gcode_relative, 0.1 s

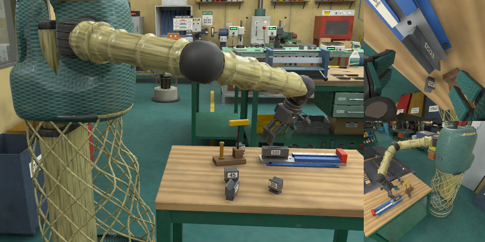R 774 -56 105, -29 29 -91, -69 -72 -1, 101. Base. Camera 632 -1389 563, -16 94 -29, 99 17 -1

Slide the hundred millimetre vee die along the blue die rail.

G91 G1 X-0.2 Y1.1 Z-0.4 A-1.0 B-1.4 C3.5 S97.5
